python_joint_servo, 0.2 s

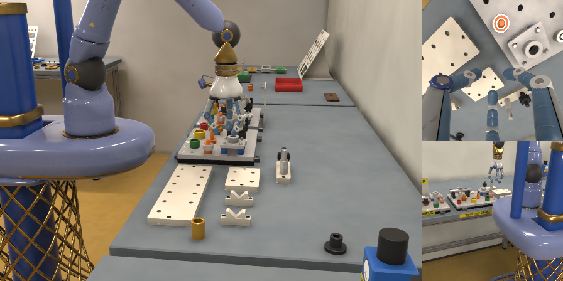R joints 21 19 24 118 -11 44 -15, 449 3 106, 1 0 -100, 91 42 1, 40, tips 0 -28 146, 24 14 147, -24 14 147. Torso joints 531. Base. Camera 578 -1182 446, -14 94 -30, 99 14 -1
arm.servo_j([0.360, 0.334, 0.424, 2.066, -0.192, 0.772, -0.253])
arm.gripper.move(0.040)
arm.move_thumb(0.000, -0.028, 0.146)
arm.move_index(0.024, 0.014, 0.147)
arm.move_middle(-0.024, 0.014, 0.147)
torso.move(0.531)
base.move(0.000, 0.000, 0.000)

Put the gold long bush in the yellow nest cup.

arm.servo_j([0.441, 0.331, 0.420, 2.068, -0.192, 0.775, -0.407])
arm.move_thumb(0.000, -0.029, 0.146)
arm.move_index(0.024, 0.014, 0.146)
arm.move_middle(-0.024, 0.014, 0.146)
